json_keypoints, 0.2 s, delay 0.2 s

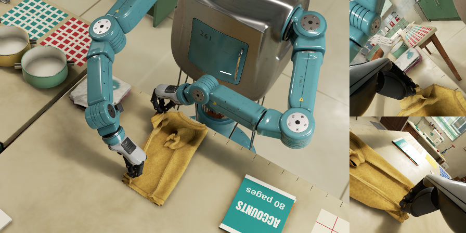R 576 -8 826, 0 0 -100, -1 100 0, 0, tips 13 42 124, 22 47 124, 2 48 126. L 354 -54 866, 1 -13 -99, -10 99 -13, 0, tips 15 -40 125, 22 -51 126, 6 -49 125. Base. Camera 1328 477 2166, -57 -29 -77, -54 84 9
{"right": {"points": [576.5, -8.4, 945.7, 576.4, -18.2, 825.7, 576.2, 1.8, 825.7], "thumb": [13.3, 41.7, 124.1], "index": [21.9, 46.6, 124.5], "middle": [1.8, 48.4, 126.0]}, "left": {"points": [353.6, -39.3, 985.4, 353.2, -44.6, 865.1, 355.2, -64.3, 867.6], "thumb": [15.4, -39.9, 125.0], "index": [22.2, -51.1, 125.9], "middle": [5.8, -49.3, 124.7]}, "base": [0.0, 0.0, 0.000]}

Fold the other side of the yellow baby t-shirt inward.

{"right": {"points": [576.4, 2.4, 939.5, 576.3, -7.4, 819.5, 576.2, 12.6, 819.5], "thumb": [19.5, 73.1, 108.4], "index": [18.2, 26.9, 114.2], "middle": [4.9, 36.3, 119.4]}, "left": {"points": [356.6, 5.9, 964.0, 353.9, -11.4, 844.8, 352.0, -30.8, 849.3], "thumb": [19.2, -74.3, 108.1], "index": [18.1, -27.0, 113.9], "middle": [4.4, -40.4, 119.0]}}
